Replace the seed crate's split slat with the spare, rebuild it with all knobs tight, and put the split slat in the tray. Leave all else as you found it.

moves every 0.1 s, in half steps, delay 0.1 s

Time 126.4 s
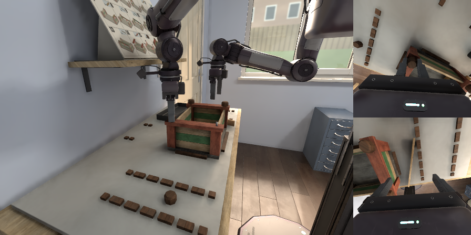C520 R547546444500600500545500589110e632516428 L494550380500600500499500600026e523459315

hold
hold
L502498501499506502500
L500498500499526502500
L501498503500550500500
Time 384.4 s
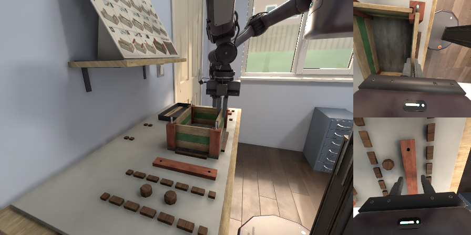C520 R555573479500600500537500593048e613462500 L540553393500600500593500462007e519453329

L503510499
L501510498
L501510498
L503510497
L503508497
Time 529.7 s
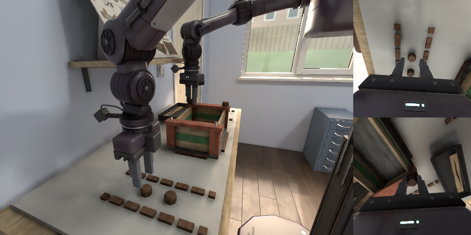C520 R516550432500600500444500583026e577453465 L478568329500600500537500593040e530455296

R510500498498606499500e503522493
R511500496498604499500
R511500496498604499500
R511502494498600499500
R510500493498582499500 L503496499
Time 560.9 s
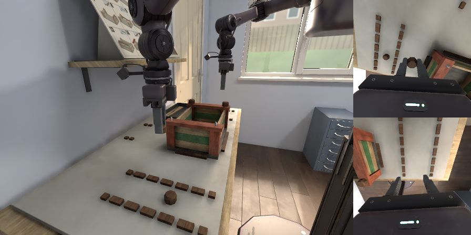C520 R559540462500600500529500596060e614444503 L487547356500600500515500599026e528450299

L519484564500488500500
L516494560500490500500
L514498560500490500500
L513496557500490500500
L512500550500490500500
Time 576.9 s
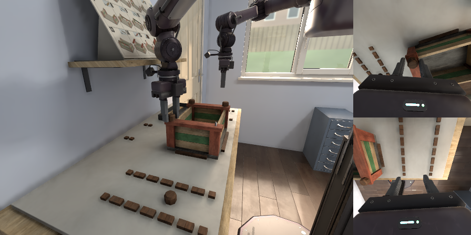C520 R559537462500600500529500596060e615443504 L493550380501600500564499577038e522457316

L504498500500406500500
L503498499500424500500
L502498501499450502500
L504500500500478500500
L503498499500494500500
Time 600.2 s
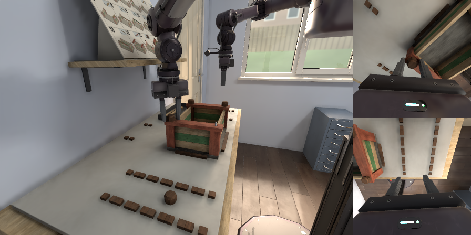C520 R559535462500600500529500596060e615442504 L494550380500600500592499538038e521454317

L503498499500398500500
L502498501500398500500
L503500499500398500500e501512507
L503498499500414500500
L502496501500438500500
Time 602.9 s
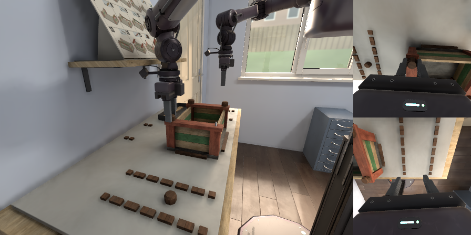C520 R559535462500600500529500596060e615442504 L493550380500600500549500587026e522458316

L504496502500602500500
L502496501501602498500
L502496501501602498500
L502496501500602500500e495480511
L500496500500604500500e494478513
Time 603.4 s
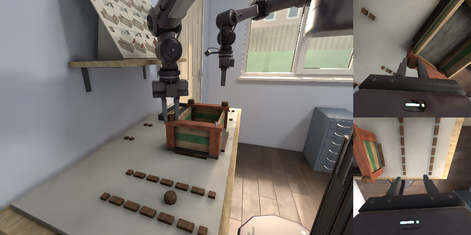C520 R559535462500600500529500596060e615442504 L494550380500600500600500508026e521454317

L500496500500600500500e494482513
L500496500500580500500
L500496500500556500500
L500496500500532500500
hold
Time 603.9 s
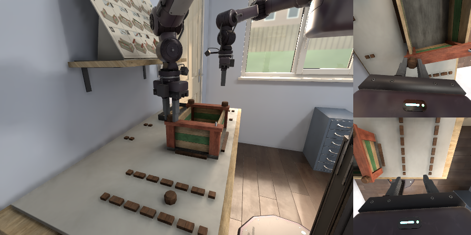C520 R559535462500600500529500596060e615442504 L495550380500600500574500433026e520449318

hold
L503498499500500500500
hold
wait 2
L503498499500498500515
L503498499500498500512
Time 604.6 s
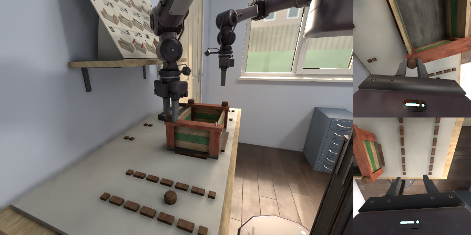C520 R559535462500600500529500596060e615442504 L495550380500600500571500429026e520449318

L503498499500500500500
hold
hold
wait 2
L502498501
L500498500500498500500
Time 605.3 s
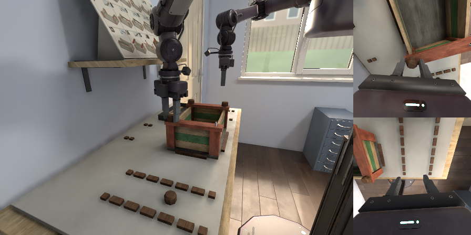C520 R559535462500600500529500596060e615442504 L495550380500600500571500429038e520449318

L500496500500480500500
L503498499500460500500
L503498499500434500500
L503500499500410500500
L503498499500400500500
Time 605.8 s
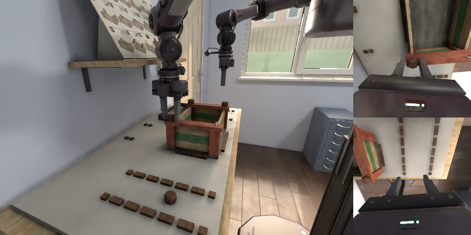C520 R559535462500600500529500596060e615442504 L494550380500600500589500454038e521451318

L503498497500398500500e501514503
L503498499500398500500e501512503
L502498501500398500500e503514503
L503500499500398500500e503516503
L504500500500398500500e503516503
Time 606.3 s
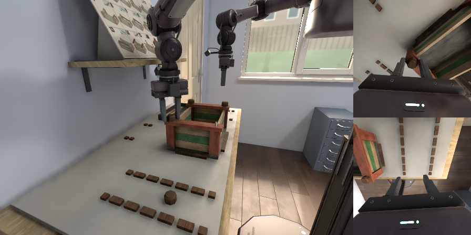C520 R559535462500600500529500596060e615442504 L494550381500600500588500547038e522455317

L503500499500396500500e503518503
L503498499500398500500e503516503
L503500499500416500500e502514505
L502498501500438500500
L503498499500464500500
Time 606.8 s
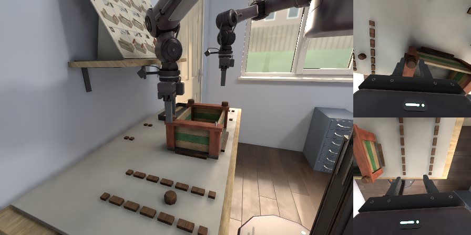C520 R559535462500600500529500596060e615442504 L493550380500600500515500599038e523459316

hold
hold
L502498501500500500462
hold
hold
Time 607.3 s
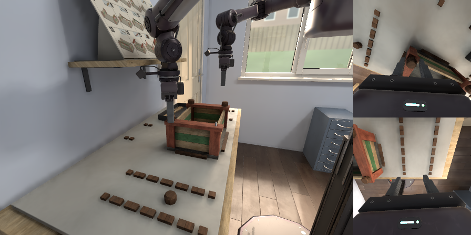C520 R559535462500600500529500596060e615442504 L493550380500600500499500600038e523460316

L503498499
hold
hold
hold
hold
L504498502502512501500
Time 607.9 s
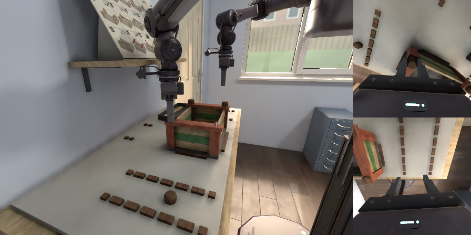C520 R559535462500600500529500596060e615442504 L493550380501600500499500600026e523460316

L504498502502524501500
L504498502502536501500
L504498502502546501500
L504498502502550501500
L504498502502552501500
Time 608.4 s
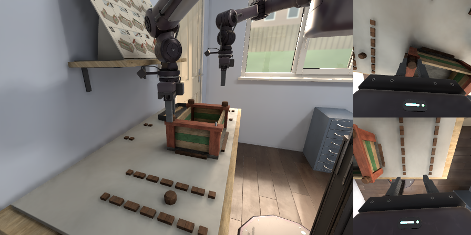C520 R559535462500600500529500596060e615442504 L493550380500600500525500597026e523459316

L504498502502552501500
L504498502503552499500e495488506
L504498502503550499500
L502498501502550501500
L502498501502550501500
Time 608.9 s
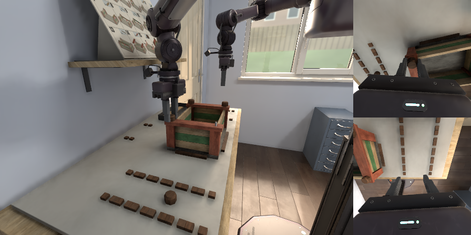C520 R559535462500600500529500596060e615442504 L494550380500600500568500573026e522457316

L503498499503550499500
L503498499501552498500
L503498499500552500500
L501496498500550500500
L501496498500550500500
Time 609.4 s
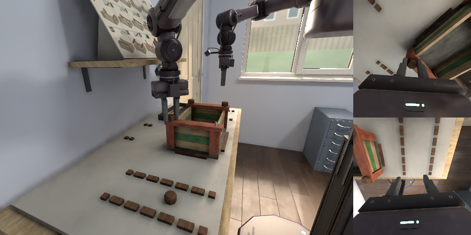C520 R559535462500600500529500596060e615442504 L494550380500600500595500532026e522455317

L501496498500550500500e496486509
L501496498500550500500
L501496498500552500500
L501496498500552500500
L501496498500550500500
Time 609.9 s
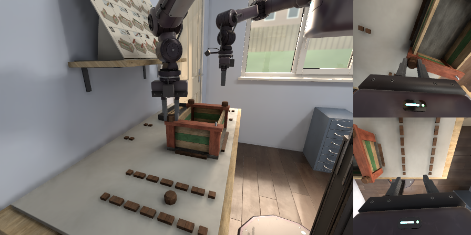C520 R559535462500600500529500596060e615442504 L494550380500600500599500484026e521452317

L501496498500550500500
L501496498500550500500
L501496498500550500500
L501496498500540500500
L498496499500528500500
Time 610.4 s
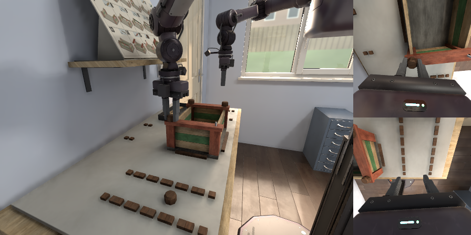C520 R559535462500600500529500596060e615442504 L495550380500600500580500440026e521451318

L498496499500516500500
L503498499500498500500
L503498499500494500500
hold
hold
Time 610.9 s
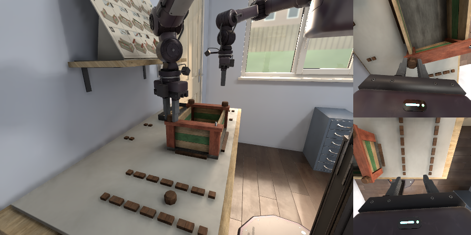C520 R559535462500600500529500596060e615442504 L495550380500600500573500431026e521450318

hold
L503498499500510500500
L503498499500520500500
L503498499500524500500
L503498499500522500500
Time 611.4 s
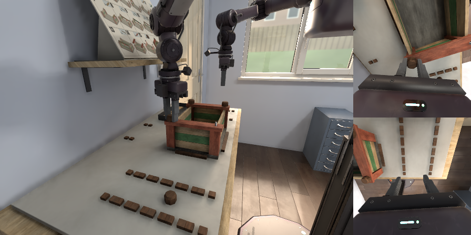C520 R559535462500600500529500596060e615442504 L495550380500600500566500425026e521450317

L503498499500514500500
hold
hold
L503498499500510500500
L503498499500518500500
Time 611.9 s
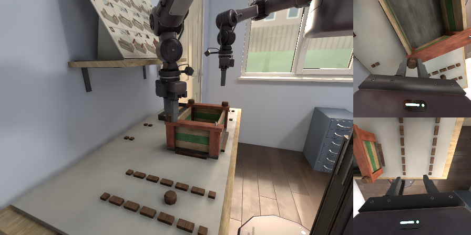C520 R559535462500600500529500596060e615442504 L495550380500600500560500420026e521450318

L503498499500522500500
L502498501500520500500
L502498501500514500500
hold
hold
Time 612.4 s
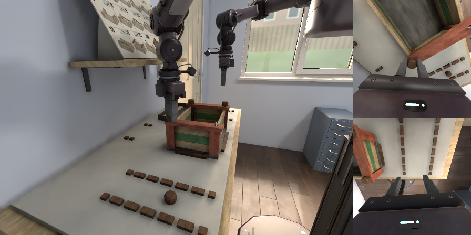C520 R559535462500600500529500596060e615442504 L495550380500600500548500412026e520449318

L500498500499502502514
hold
hold
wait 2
L503500499
L503500497500496500500
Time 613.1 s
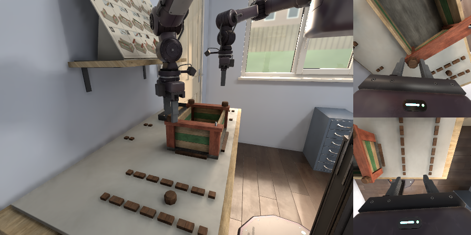C520 R559535462500600500529500596060e615442504 L494550380500600500547500412040e520449318

L503496497500470500500
L503496497500442500500
L504496500500430500500
L503496499500434500500e500506504
L500496500500458500500
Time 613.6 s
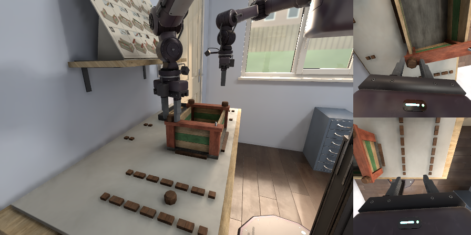C520 R559535462500600500529500596060e615442504 L495550380500600500580500439040e521451317

hold
hold
hold
L505492498500496500500
L504484495500490500500
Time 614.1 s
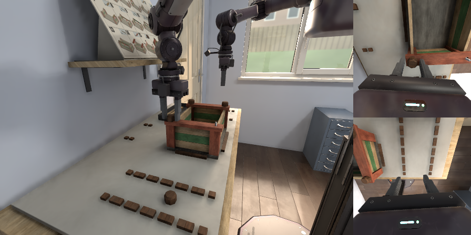C520 R559535462500600500529500596060e615442504 L494549380500600500587500450040e521451317

L502476486500484500500
L502474472500476500500
L501482450500470500500
L501494426500468500500
L502502410500466500500
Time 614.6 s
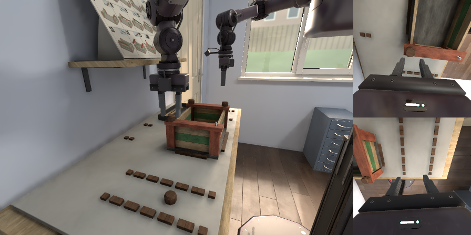C520 R559535462500600500529500596060e615442504 L494544372500600500595500470040e523449311

L502506404500464500500
L502508404500466500500
L502510406500466500500
L501520412500466500500
L504534420500468500500
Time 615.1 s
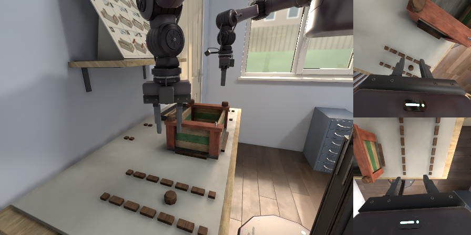C520 R559535462500600500529500596060e615442504 L494547346500600500600500503040e532449292

L503544431500468500500
L503550435500468500500
L503552440500470500500
L504550443500474500500
L504546458499482502500e499506502
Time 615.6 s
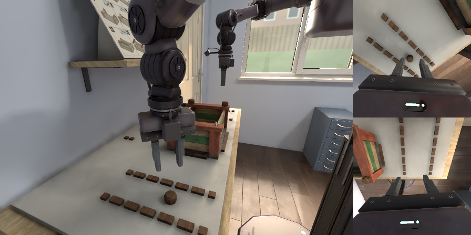C520 R559535462500600500529500596060e615442504 L494561327501600500595499532040e539451284

L504540473499488502500
L501526489
L503516497500498500500
L504506502
hold
